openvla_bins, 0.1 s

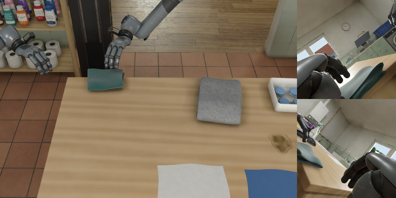R -421 -119 1364, 48 84 25, 58 -8 -81, 30, tips 17 24 123, 26 70 125, 6 70 125, -15 71 121. L -154 -143 1413, -18 98 10, 21 -6 98, 62, tips 17 -8 124, 27 -86 125, 6 -86 125, -16 -86 121. Camera 1803, 0 -70 -71

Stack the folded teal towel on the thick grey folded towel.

128 128 128 128 128 128 81 128 128 128 128 128 128 128 128 128 128 128 128 128 130 132 116 123 127 167 128 128 128 128 128 128 128 127 128 128 128 128
